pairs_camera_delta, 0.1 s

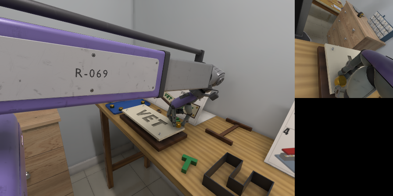R 129 104 635, -2 94 35, -100 -4 4, 21, tips 15 28 122, 24 64 123, 6 66 123, -9 32 79, -18 33 70. Base. Camera 391, 2 -93 -36

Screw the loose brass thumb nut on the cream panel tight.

position x=+0 y=+0 z=+0 rotation rx=-0.1 ry=+0.9 rz=+0.4 grip=-17 thumb thumb_x=+0 thumb_y=+8 thumb_z=-2 index index_x=-1 index_y=-3 index_z=-1 middle middle_x=+0 middle_y=-5 middle_z=-1 ring ring_x=+0 ring_y=-1 ring_z=-4 little little_x=+2 little_y=-1 little_z=-4 | base forward=+0 left=+0 turn_left=+0.0
